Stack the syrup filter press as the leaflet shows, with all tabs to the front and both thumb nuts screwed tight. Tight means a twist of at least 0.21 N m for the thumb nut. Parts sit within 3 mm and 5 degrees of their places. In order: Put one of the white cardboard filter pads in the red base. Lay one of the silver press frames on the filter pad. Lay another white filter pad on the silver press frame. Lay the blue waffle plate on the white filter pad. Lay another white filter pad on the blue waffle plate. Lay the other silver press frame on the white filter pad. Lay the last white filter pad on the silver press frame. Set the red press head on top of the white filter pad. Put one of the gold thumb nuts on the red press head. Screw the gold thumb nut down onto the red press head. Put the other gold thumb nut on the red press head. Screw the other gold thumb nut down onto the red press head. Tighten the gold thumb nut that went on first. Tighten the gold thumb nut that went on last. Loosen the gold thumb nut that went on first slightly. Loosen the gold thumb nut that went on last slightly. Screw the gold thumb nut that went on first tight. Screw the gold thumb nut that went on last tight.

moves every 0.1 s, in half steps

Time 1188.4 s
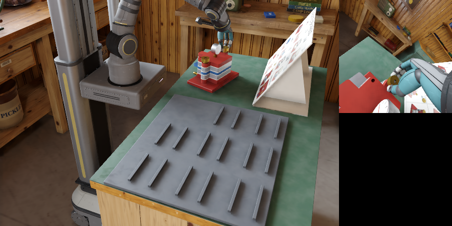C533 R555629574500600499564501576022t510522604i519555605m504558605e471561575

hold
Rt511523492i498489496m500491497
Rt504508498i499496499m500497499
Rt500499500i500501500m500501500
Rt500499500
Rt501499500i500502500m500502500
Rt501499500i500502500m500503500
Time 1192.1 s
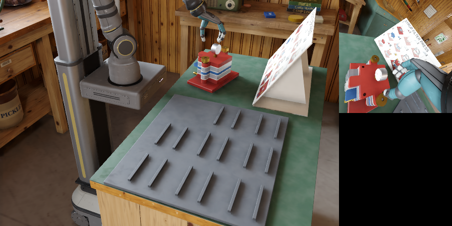C533 R539612554500600499600500493044t512511604i517567605m503568605e435561557

R471504466499540502500
R476508470499536502500
R482512477500532500500
R489524484500522500500
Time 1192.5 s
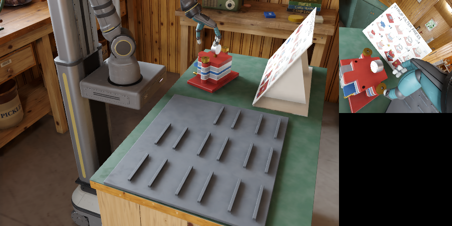C533 R535613549499600499597501474044t512511604i517567605m503568605e431561561

R495534491
R500538496
R502538496
R502534496
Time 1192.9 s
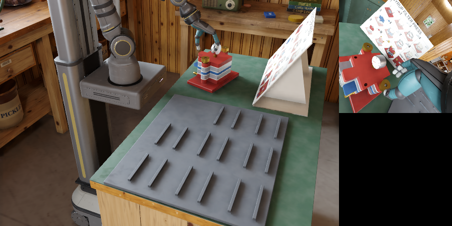C533 R535620548499600499595501469044t512511604i517567605m503568605e432561562

R502528496
R501518498
hold
hold
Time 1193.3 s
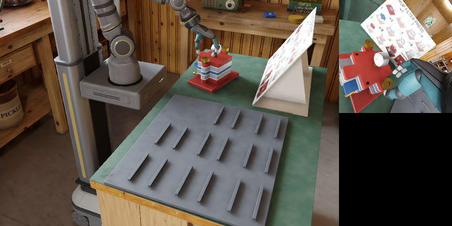C533 R535623548499600499595501469044t512511604i517567605m503568605e433561563

hold
R499502497500508500500
R500506496500516500500
R498512495500526500500
R498516495500530500500
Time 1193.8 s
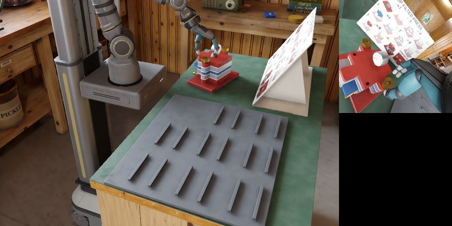C533 R535624548499600499593501464044t512511604i517567605m503568605e433560564

R499520497500528500500
R499522497502522501500
R501520498500514500500
R501516498
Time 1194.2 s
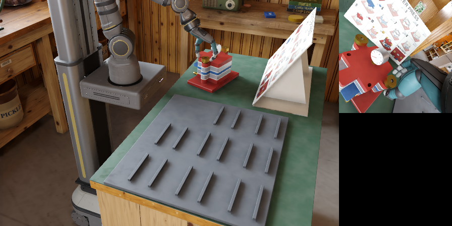C533 R534627547499600500586501449044t512511604i517567605m503568605e435560567

R500510500500502500500
R501506498
R501502498
hold
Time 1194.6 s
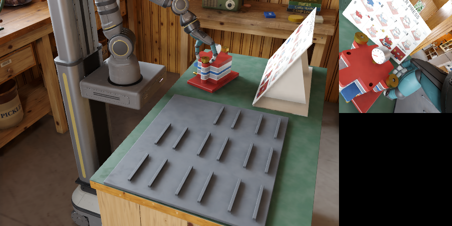C533 R534629547499600500586501448044t512511604i517567605m503568605e436559568

hold
Rt500503500i500497500m500497500
Rt500509500i500492500m500491500
Rt500512500i500488500m500488500
Rt500512500i500489500m500488500
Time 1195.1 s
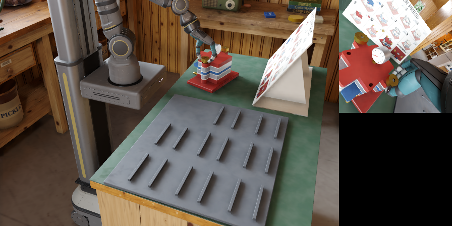C533 R534629547499600500586501448028t512519605i518560605m503559606e436559568

Rt501501500i501500500m500500499
Rt501507497i500495498m500499498
Rt502519493i499488496m500496497
Rt502525491i499483495m501492497
R501498498500504500500t502522492
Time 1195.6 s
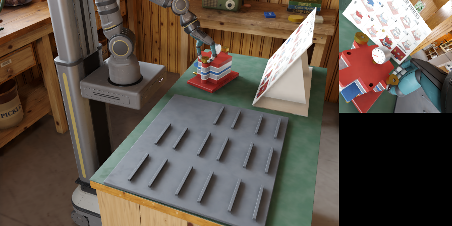C533 R534629547499600500586501448024t513523603i518559605m503559604e436559568

R502498496500522500500t502524491i499481494m501489497
R502498496500538500500t502525491i499481494e516496509
R501498498500536500500m500489497
Rt504526490
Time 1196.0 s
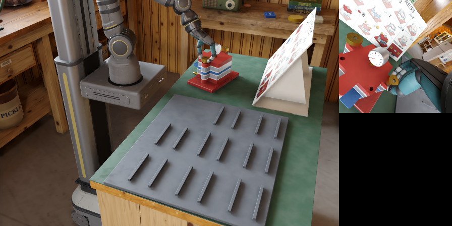C533 R535629547499600500577501436023t510522604i519557605m504559605e438559569

hold
R498498495
Rt507526490
R498498495500504500500
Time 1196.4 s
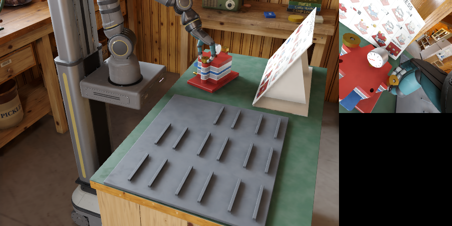C533 R535629547499600500575501434023t510522604i519557605m504559605e438559569

R497498497500522500500
R499500497500540500500
R499500497500538500500
hold
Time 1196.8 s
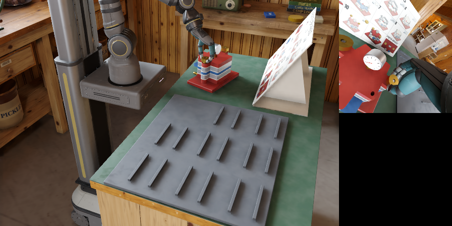C533 R535629547499600500563501422023t511522604i519557605m504558605e441558570

hold
Rt507527490
hold
R497500497502504501500
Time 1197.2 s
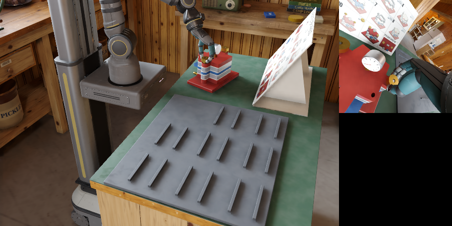C533 R535629547499600500561500420023t512522604i519557605m504558605e441558570

R499500497502522501500
R499500497500540500500
R498500499500538500500
hold
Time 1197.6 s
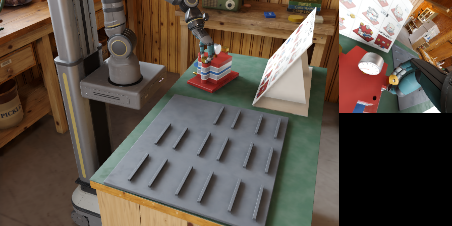C533 R535629547499600500547501412023t512522604i519557605m504558605e445558571

hold
hold
hold
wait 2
R498500499500522500500
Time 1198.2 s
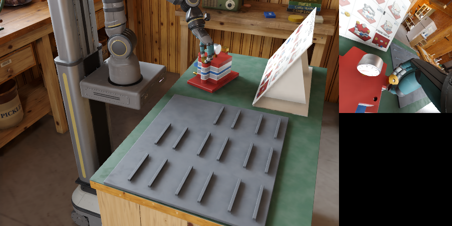C533 R535629547499600500544501410023t513523604i519557605m504558605e445558571

R498500499500540500500
R498500499499540502500
hold
hold
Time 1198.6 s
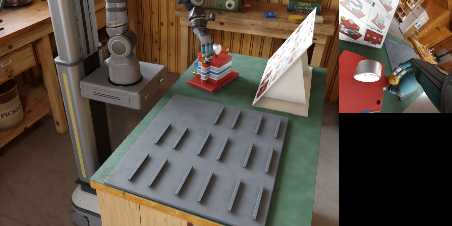C533 R535629547499600500527500404023t512523604i519557605m504558605e450557570

hold
hold
R497500497502522501500
R497500497502540501500
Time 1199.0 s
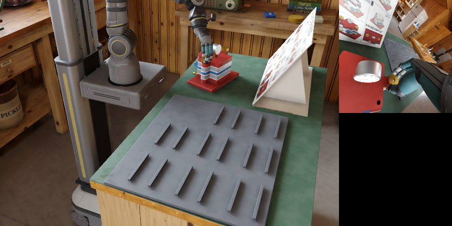C533 R535629547499600500524500403023t513523604i519558605m504558605e451557570

R499500497502538501500
R496500498500524500500
R496500498
hold
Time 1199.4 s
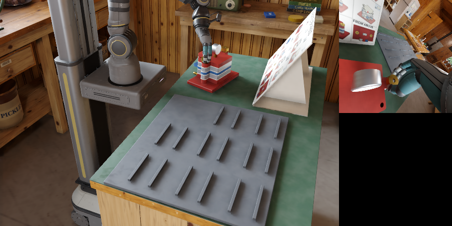C533 R535629547499600501508501400023t512522604i519557605m504558605e455557570

hold
Rt508527489
hold
R496500498502504501500
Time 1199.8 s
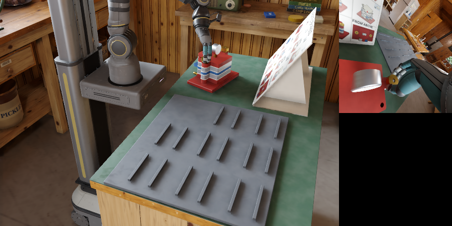C533 R535629547499600500507501400023t513522604i519557605m504558605e455557570

R496500498502522501500
R497500497500540500500
R497500497500536500500
R496500498500522500500
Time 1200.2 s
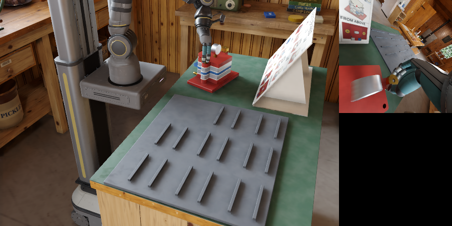C533 R535629547499600501494501400023t513522604i519557605m504558605e459558569

hold
hold
hold
hold
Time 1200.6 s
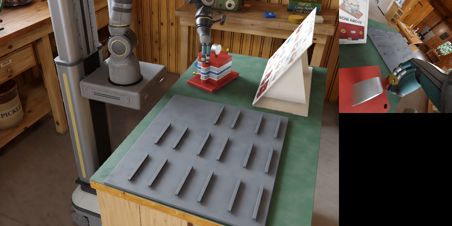C533 R535629547500600501489501401023t513522604i519557605m504558605e460558569

hold
R498500499502524501500
R498500499502542501500
R498500499499540502500
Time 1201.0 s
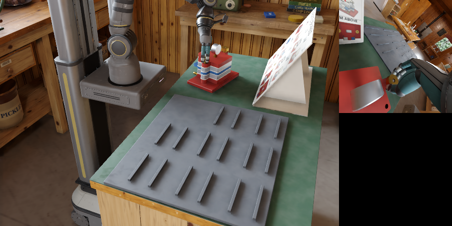C533 R535629546500600501479501402023t513522604i519557605m504558605e462558568

R498500499
hold
hold
R498500499502502501500
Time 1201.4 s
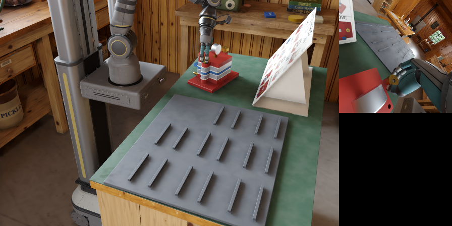C533 R535629546499600500470500405023t512522604i519557605m504559605e465559568

hold
hold
Rt509527489i497482494
hold
